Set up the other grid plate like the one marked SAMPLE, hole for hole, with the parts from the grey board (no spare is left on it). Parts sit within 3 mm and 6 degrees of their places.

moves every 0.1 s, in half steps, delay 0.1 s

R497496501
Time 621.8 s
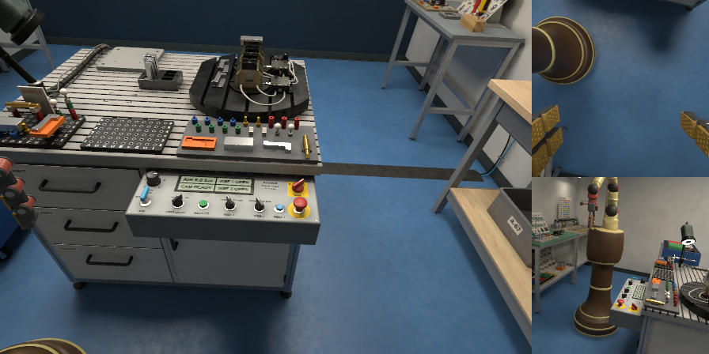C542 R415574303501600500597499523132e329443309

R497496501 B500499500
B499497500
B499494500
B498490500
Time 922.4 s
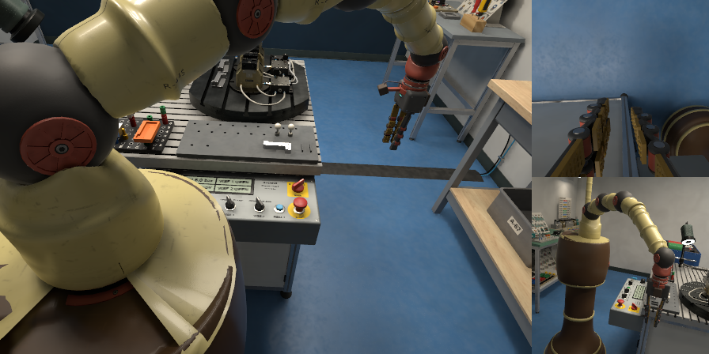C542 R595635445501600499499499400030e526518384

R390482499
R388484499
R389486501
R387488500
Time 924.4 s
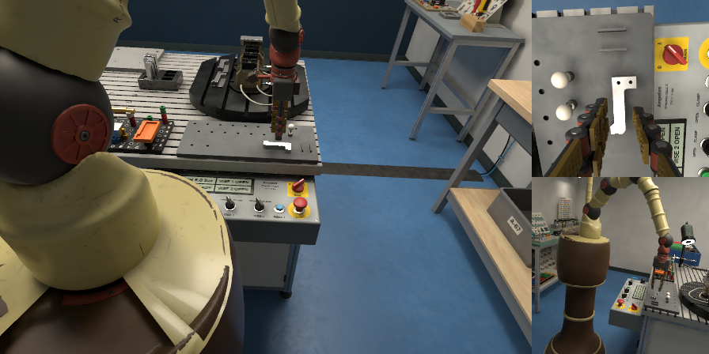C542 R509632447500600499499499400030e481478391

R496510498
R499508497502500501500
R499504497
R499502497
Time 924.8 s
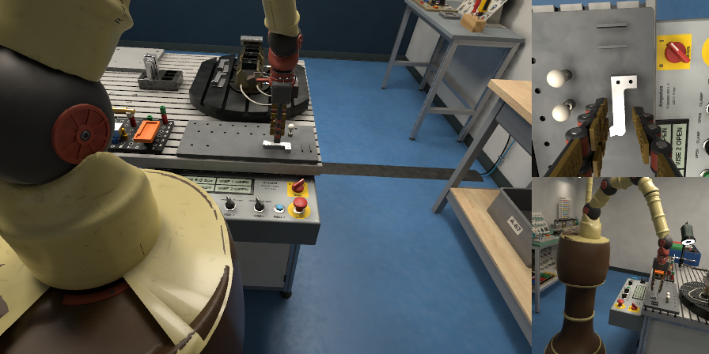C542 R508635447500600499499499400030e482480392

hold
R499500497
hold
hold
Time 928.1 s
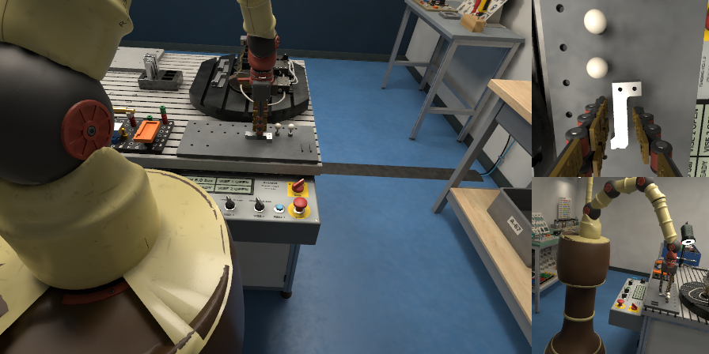C542 R495641460500600499503499400030e474487401

R497502497
R499502497
hold
hold
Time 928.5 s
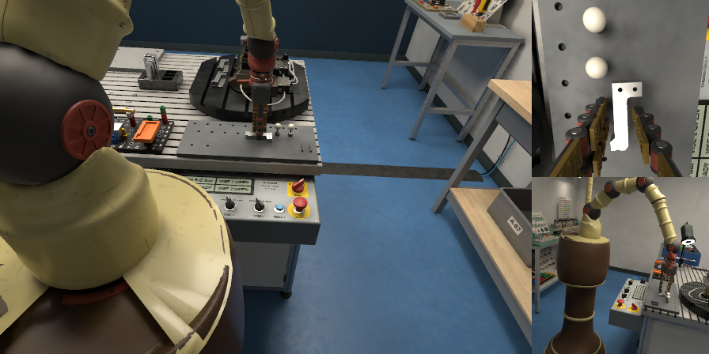C542 R494642460500600499503499400030e474488401

hold
R497496497500500500470
hold
hold
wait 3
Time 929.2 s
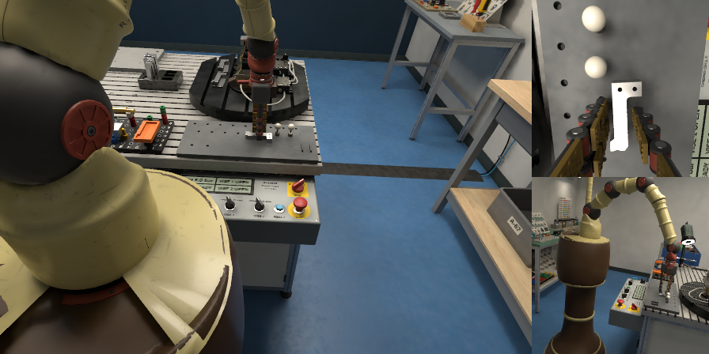C542 R494642460500600499503499400026e474488401

hold
hold
hold
hold
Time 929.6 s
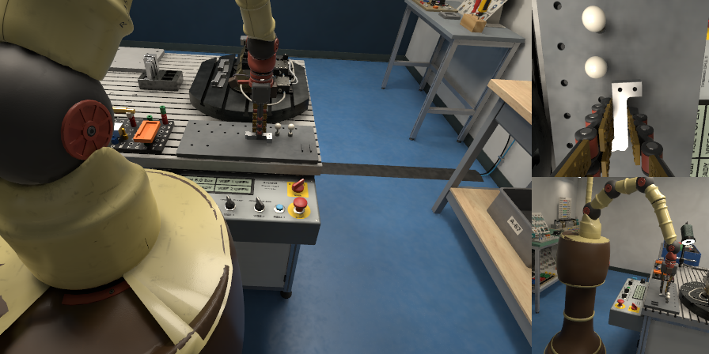C542 R494642460500600499503499400016e474488401

R499490497
R499482497
R498468499
R498456499
R496442498503500499500
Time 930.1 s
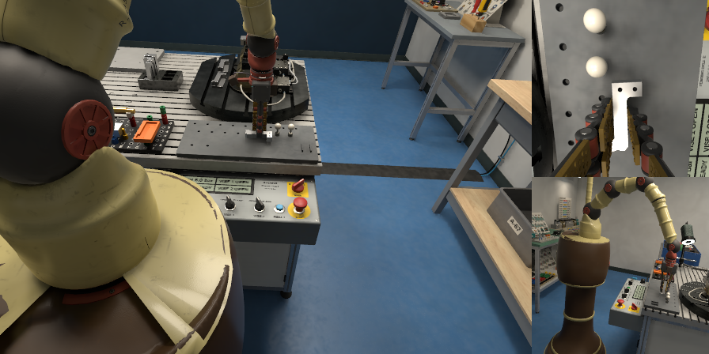C542 R494640460500600499503499400016e474487400

R489442495503496499500
R468454493500486500500
R447474493498474499500
R430490492498466499500
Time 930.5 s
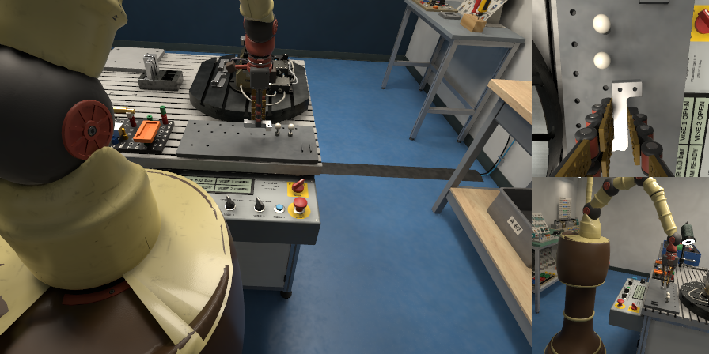C542 R492630459500600500507500400016e471479396

R422498494500462500500
R419500492499460502500
R419498492499460502500
R421494491500462500500
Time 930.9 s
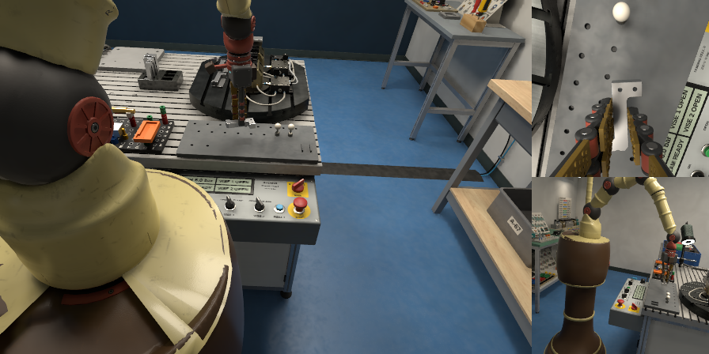C542 R478630458501600499532499405016e463477396

R422494489500462500500
R422496489500462500500
R421494491499462502500
R421494491499462502500
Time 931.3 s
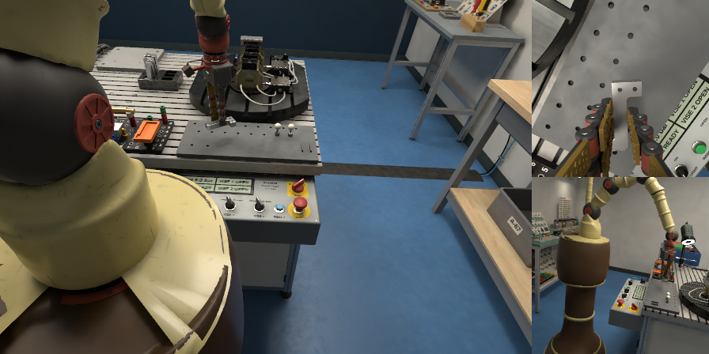C542 R462629457502600500556499417016e454475396

R421496491500460500500
R421496491500460500500
R421496493500462500500
R421496493499462502500
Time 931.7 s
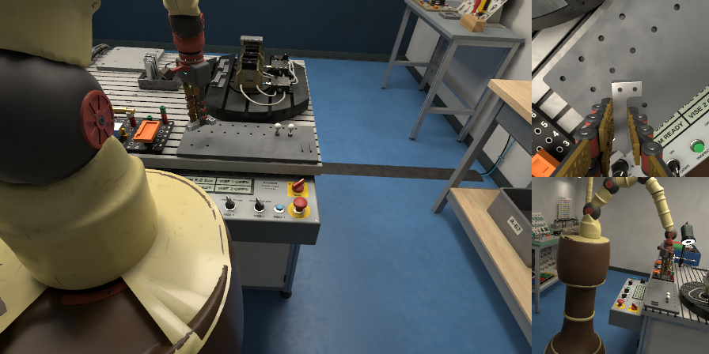C542 R447629456502600500576498436016e444474396

R421498493499462502500
R421496493501462503500
R422496494502462501500
R427496493500464500500
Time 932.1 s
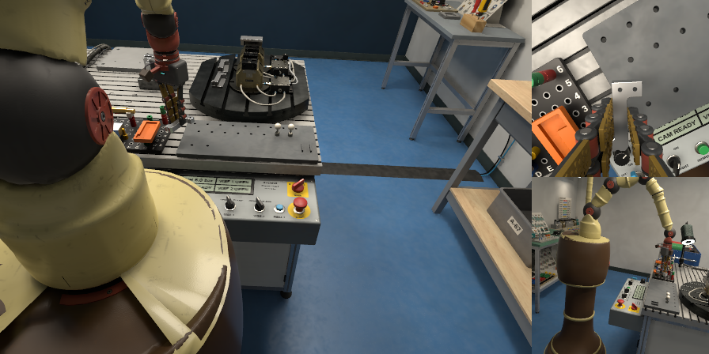C542 R431629455502600500591498458016e435474395

R431498493499466502500
R439498496499470502500
R449498498499474502500
R460496496500478500500
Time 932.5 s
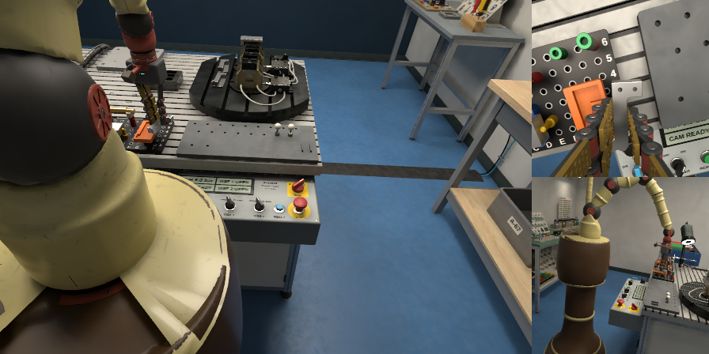C542 R417630454502600500598498481016e427474394

R467496495500482500500
R474496496502486501500
R477496497499488502500
R484498498499490502500
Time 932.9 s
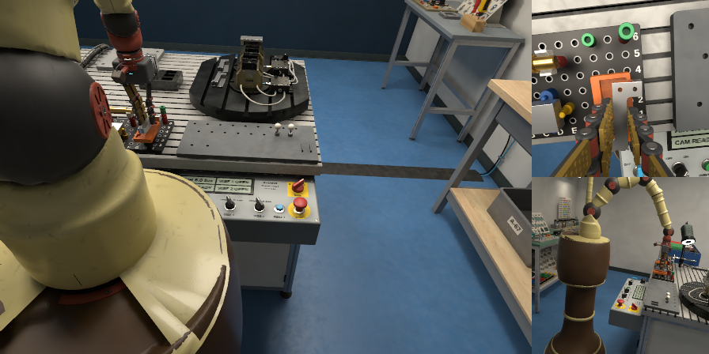C542 R409630454502600500600498494016e423475394

R488500497499492502500
R495502496
R499504497
R503504497
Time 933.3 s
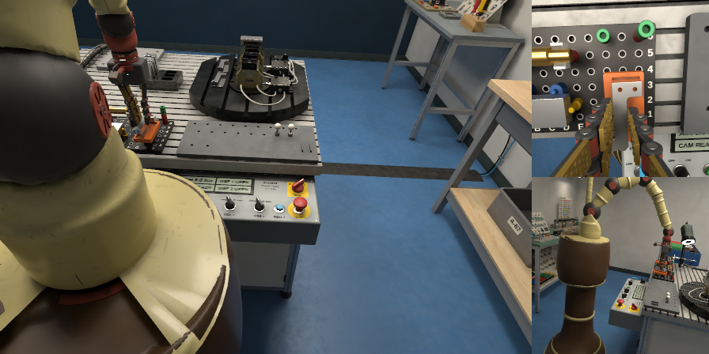C542 R406630454501600500600499500016e421475394

R503504497
R503502499
hold
R501498498
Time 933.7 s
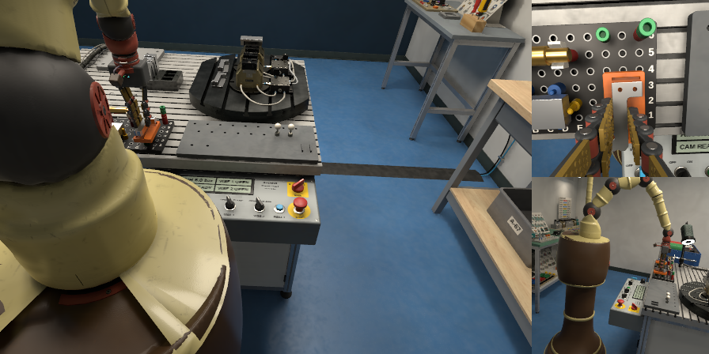C542 R406632453501600500600499499016e421476395

hold
hold
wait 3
R507498499
hold
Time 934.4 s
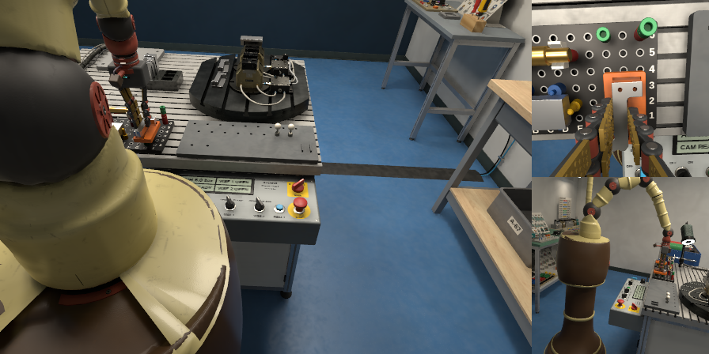C542 R406632453501600500600499499016e421476395

hold
R503496499501500498500
hold
hold
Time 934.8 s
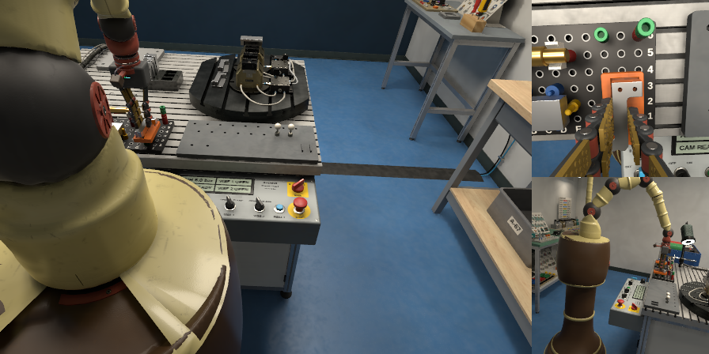C542 R407632454501600500600499499016e421477395

hold
R501496498
R500498500
hold
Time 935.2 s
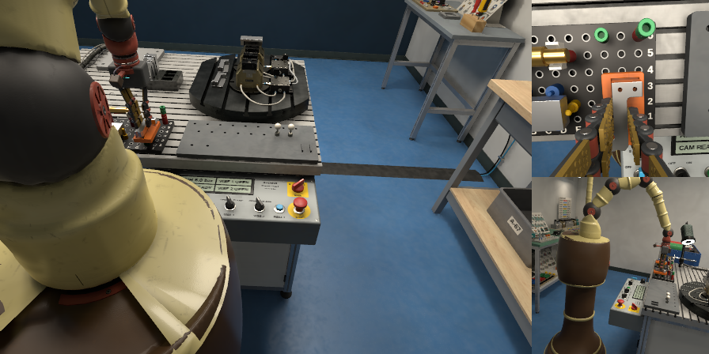C542 R407632454502600500600498499016e421477395

hold
hold
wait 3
R503498497
R503500497
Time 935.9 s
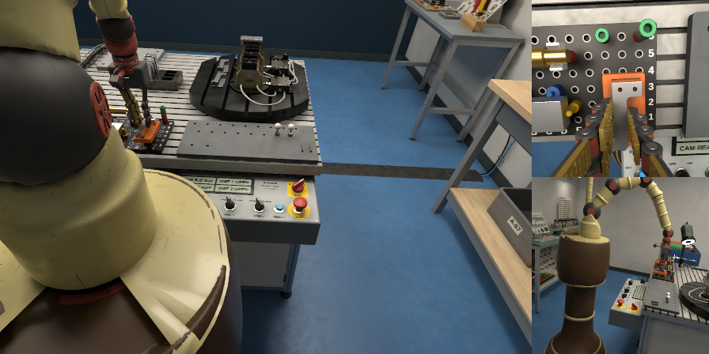C542 R406632454502600500600498499016e421477395

R503502497
R503502499
hold
R501500498
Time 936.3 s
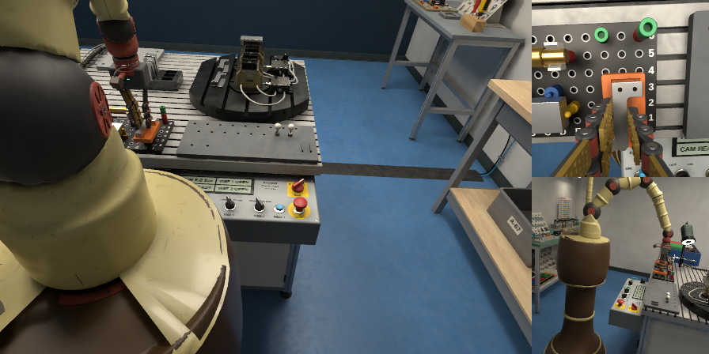C542 R407633454502600500600498499016e421477395

R502500496
R502502496
R503500497
R503500499
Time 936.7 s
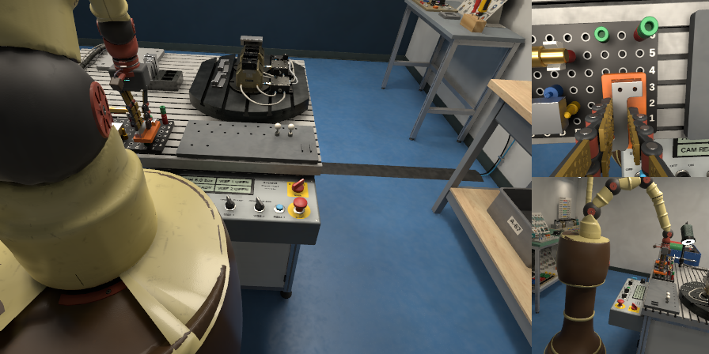C542 R406634454502600500600498499016e420478396

R503500499
R503502497
hold
hold
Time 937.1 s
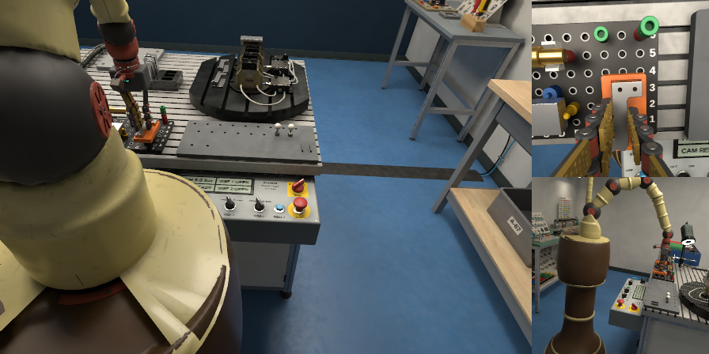C542 R406635454502600500600498499016e420478396

R502500496502500501515
R502500496500500500513
hold
R503500499
hold
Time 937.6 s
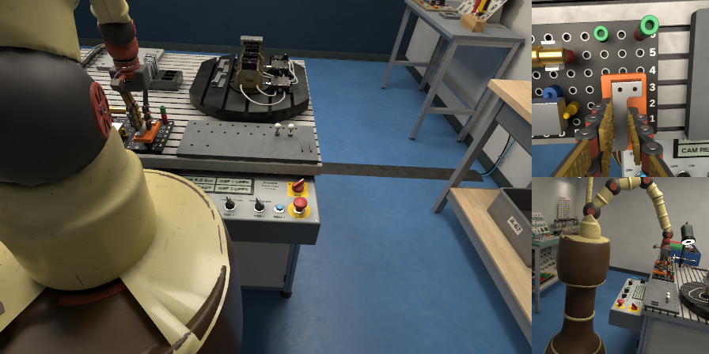C542 R406635453502600500600498499018e420479396

hold
hold
hold
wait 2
R503490499
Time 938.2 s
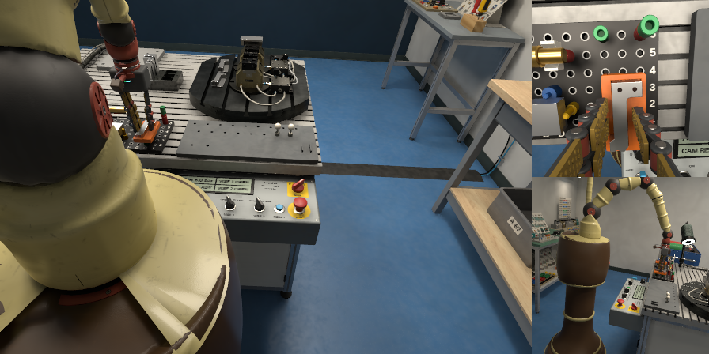C542 R406635454502600500600498499029e420479396

R503482497
R506468500501500503500
R513462499
R537468505
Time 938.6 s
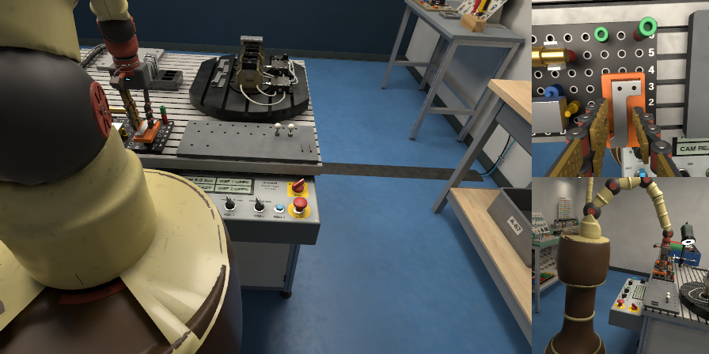C542 R407633454502600500600498499029e421477395

R564484507
R591496510
R607498514
R614498513
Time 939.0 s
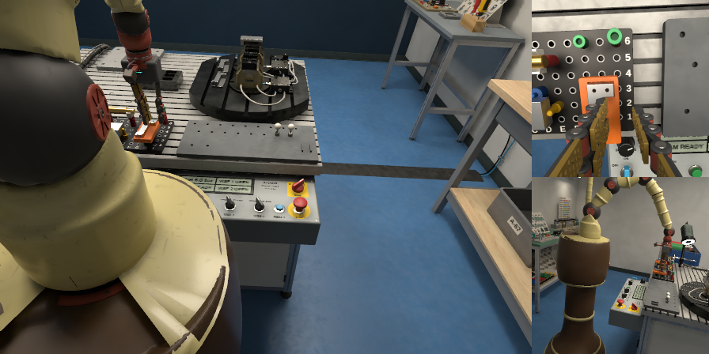C542 R418629455501600500600499499029e428474394

R615498511
R614498508
R614498508
R612496512
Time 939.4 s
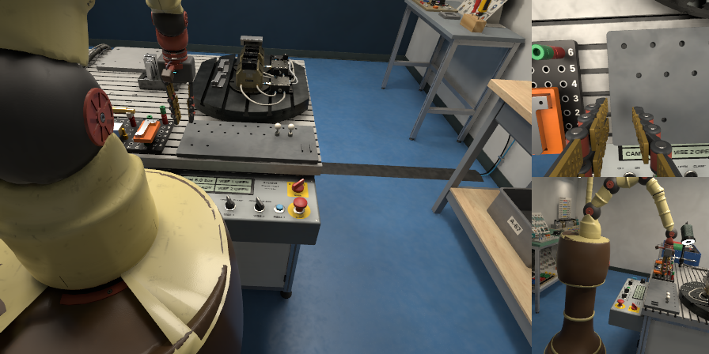C542 R440629458500600500600500499029e441474396

R613494515
R612494512
R612496508
R612496506
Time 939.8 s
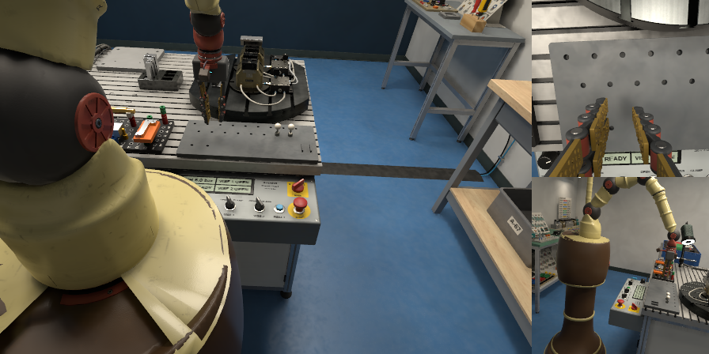C542 R463629461500600500600500499029e454476397

R615498505
R609498509
R599498511
R585498509
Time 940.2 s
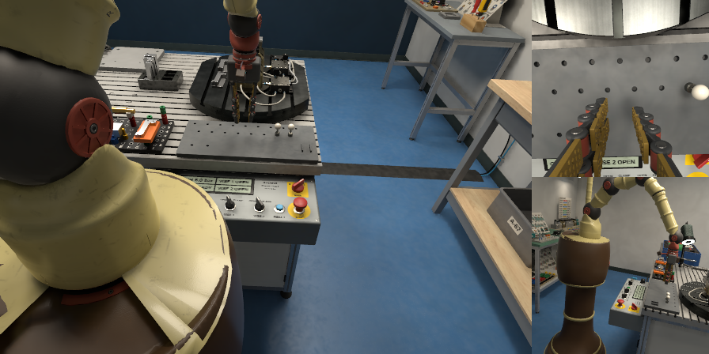C542 R486629463500600500600500499029e467479397

R573496507
R560496506
R552494505
R542496503
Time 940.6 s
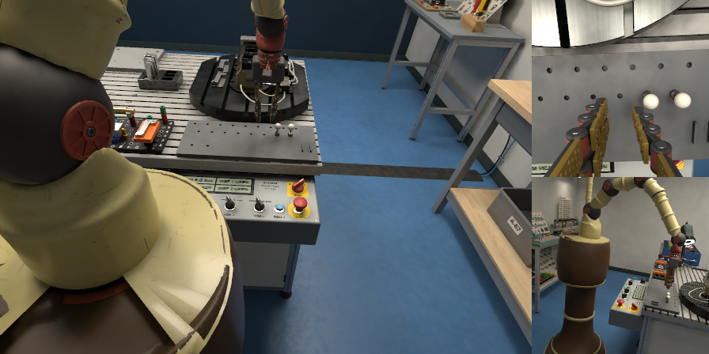C542 R502629465500600500600500499029e475483397

R534496501
R527496503
R522498500
R513502499
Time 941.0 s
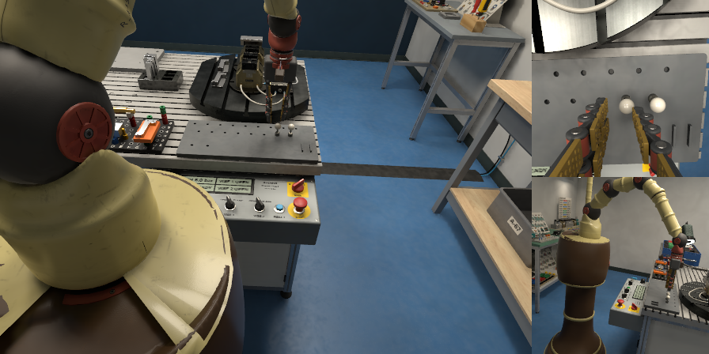C542 R510629466500600500600500499029e479485397

R505504498
R501506498
R499506497
hold
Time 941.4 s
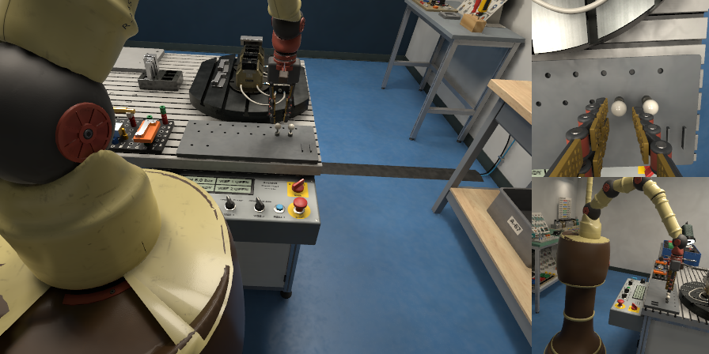C542 R512631467501600500600499499029e481487398

R497500497
hold
R497498497
hold
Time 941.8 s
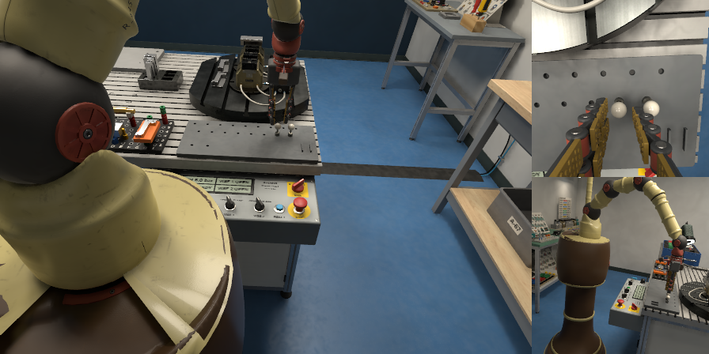C542 R512632467501600500600499499029e481487398

hold
hold
hold
R495496496
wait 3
R498498499
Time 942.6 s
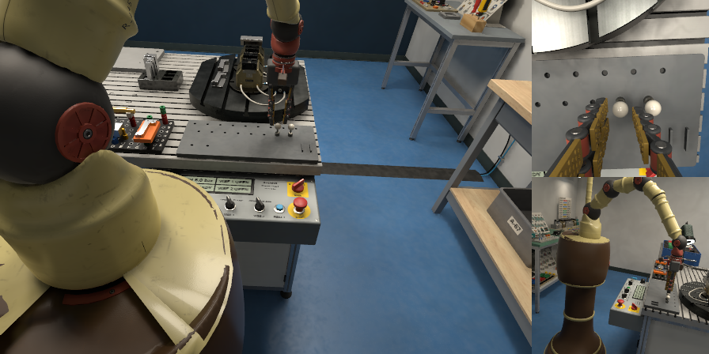C542 R511632466501600500600499499029e480487398

R498502499
R499510497
R499516497
R497518497
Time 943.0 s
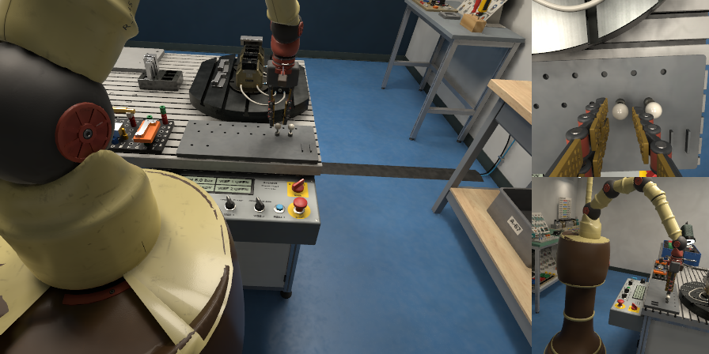C542 R511633467501600500600499499029e481488399

R496516498
R498510499
R501508498
R502506496500500500500
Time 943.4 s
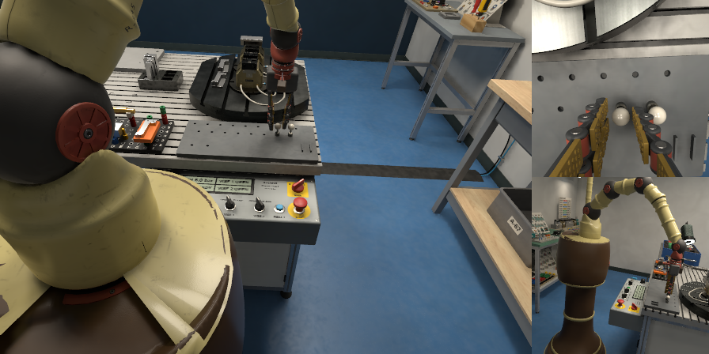C542 R511637467501600500600499499029e481491400

R498504495
R497502497
hold
hold
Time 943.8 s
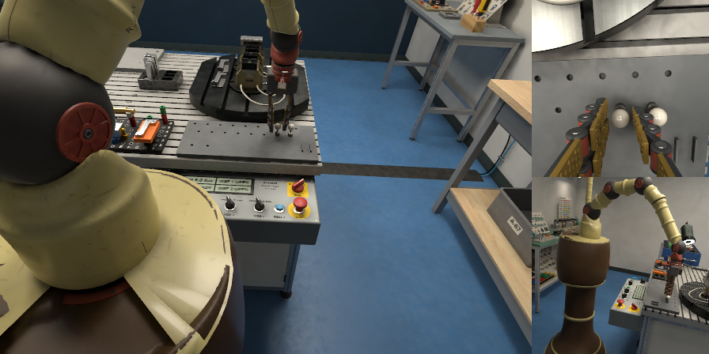C542 R511639467501600500600499499029e481492401

hold
R499496497500500500471
hold
hold
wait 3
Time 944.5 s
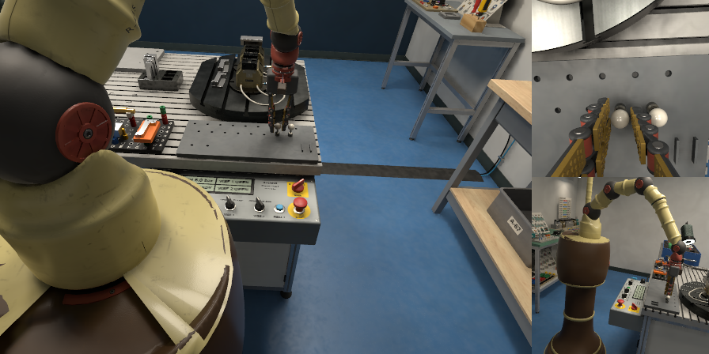C542 R511639467501600500600499499021e482492401

hold
hold
hold
hold
R499490497
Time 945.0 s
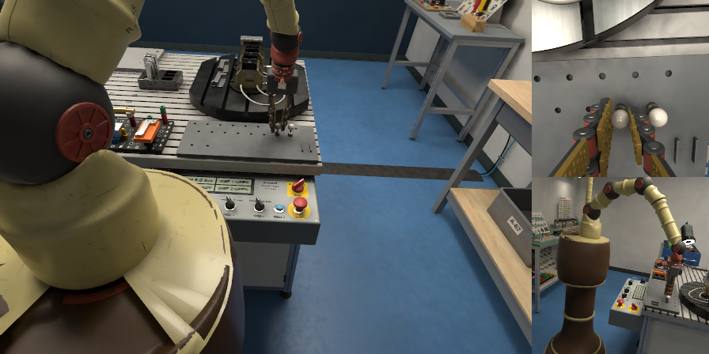C542 R511639467501600500600499499019e482492401

R499482497
R497466497
R497454497
R497436497
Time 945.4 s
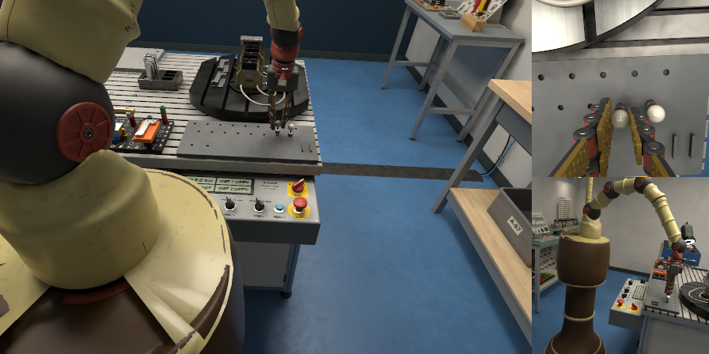C542 R511635467501600500600499499019e481490400

R493426495
R484422498501500498500
R466430499
R436454503498500499500
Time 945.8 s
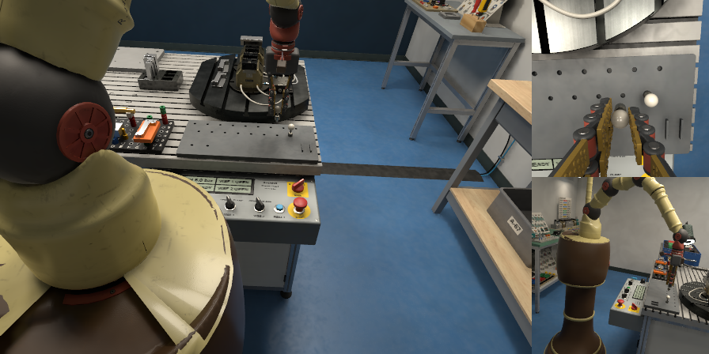C542 R509621466501600501600499499019e478481395

R409478510
R392496514
R390498515
R391498511
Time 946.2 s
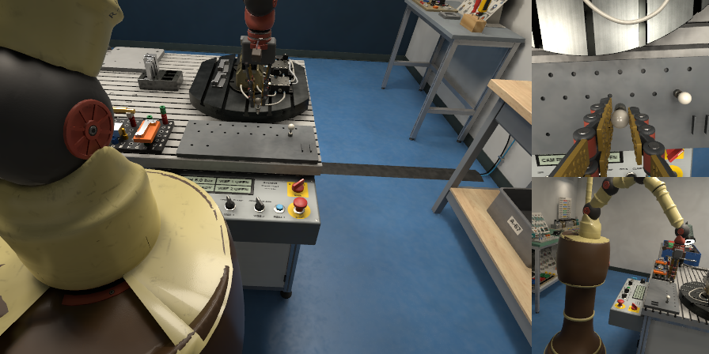C542 R491618469502600499600498499019e469476395

R392496509
R390496508
R390496508
R390496510
